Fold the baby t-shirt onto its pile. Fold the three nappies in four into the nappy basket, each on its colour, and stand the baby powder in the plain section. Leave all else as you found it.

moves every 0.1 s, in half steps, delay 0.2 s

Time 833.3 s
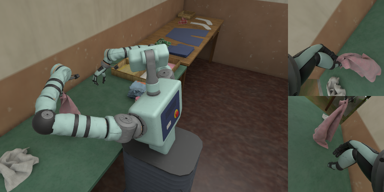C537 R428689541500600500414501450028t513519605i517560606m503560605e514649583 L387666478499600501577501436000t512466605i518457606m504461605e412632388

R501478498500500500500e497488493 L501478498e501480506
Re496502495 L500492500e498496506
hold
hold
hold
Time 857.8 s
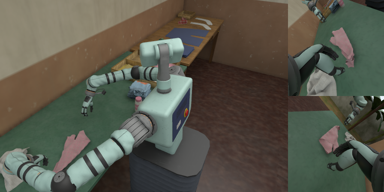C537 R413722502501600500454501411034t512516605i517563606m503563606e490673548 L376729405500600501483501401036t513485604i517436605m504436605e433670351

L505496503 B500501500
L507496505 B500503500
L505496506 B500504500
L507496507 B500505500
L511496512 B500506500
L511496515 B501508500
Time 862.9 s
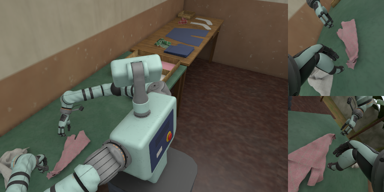C537 R389725462501600500470500405032t513517605i517561606m503561605e463675505 L376730406500600500519500402031t513482605i517439606m504438605e406672316

R504508498502486501500 L504506501500470500500
R504508498500488500500 L504506501500470500500
R504510498500488500500 L502506501500470500500
R503510499500486500500 L504506501500470500500
R504510498500486500500 L504506501499470502500
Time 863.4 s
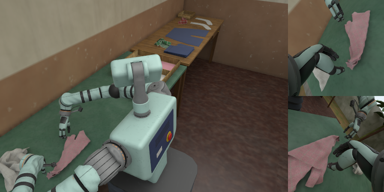C537 R389729461501600500482500402032t513517605i517561606m503561605e461676501 L376733406500600501546501411033t513484605i517438606m504438606e407675315

R504510498500486500500 L503508502499470502500
R504512498500486500500 L503508502500470500500
R504512498502486501500 L504506501500472500500
R504512498502486501500 L504508501500472500500
R504514498500486500500 L502512501500470500500
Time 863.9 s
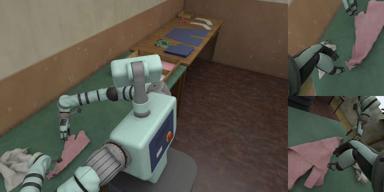C537 R389733460501600500496500400032t513517605i517561606m503561605e459678496 L376735406500600500569501428033t513484605i517438606m504438606e409681316

R504518498500486500500 L502514501499470502500
R504520501500486500500 L502518501499472502500
R506524502 L502526501500480500500
R506526502502496501500 L503532499500488500500
R504522501 L504530501499492502500
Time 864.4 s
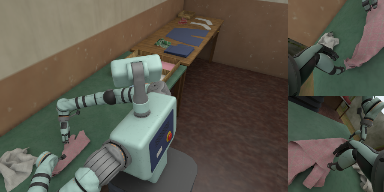C537 R389739460501600500509500400032t513517605i517561606m503561605e455678488 L376740406500600500586500449033t513484605i517438606m504438606e411689320

R504516501 L504524501
L503512502
R504500501 L503502502500500500500
hold
hold
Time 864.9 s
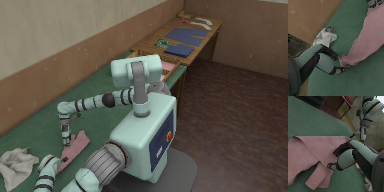C537 R390744460501600501510501400032t513517605i517561606m503561605e454680484 L376747406499600500588500453033t513484605i517438606m504438606e413694322

hold
R505500496 L500496500
R506506495 L500498500
R507510493 L500498500
R507510493499502502500 L500498500
R505504496
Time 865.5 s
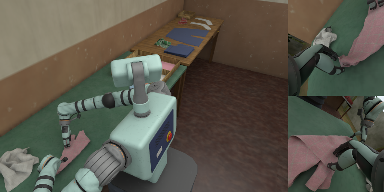C537 R390745459501600501510501400032t513517605i517561606m503561605e454680483 L376747406499600500588500453033t513484605i517438606m504438606e413694322

hold
hold
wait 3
R506494502
hold
hold
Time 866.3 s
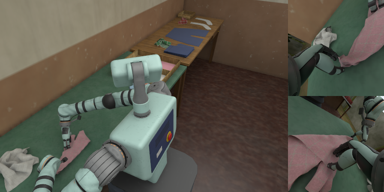C537 R390747458500600500509500400032t513517605i517561606m503561605e455681483 L376748406499600500588500453033t513484605i517438606m504438606e413694322

hold
R506498499 L503498499
R506500499 L503500499
R504500501 L502500501
R504500501 L502502501
R504500501 L503502499
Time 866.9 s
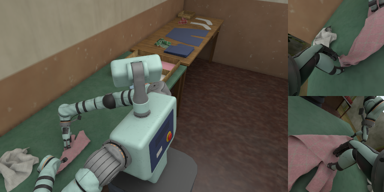C537 R390747458500600500509500400032t513517605i517561606m503561605e455682483 L376748406499600500588500453033t513484605i517438606m504438606e413694322

R504500501 L503502499
R504500501
R504500501 L503502502
R504500501
R504502501 L503502499i501499500
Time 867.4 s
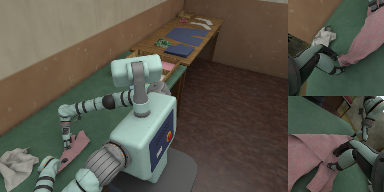C537 R390748458500600500509500400032t513517605i517561606m503561605e455682482 L376749406499600500588501453033t513484605i517438606m504438606e413695322

hold
Ri500501500
Lm499499500
Li501499500
Li501499499
Rt501501499i501501499
Rt500506500i500494500m500495500 Lt500495500i500505500m500505500
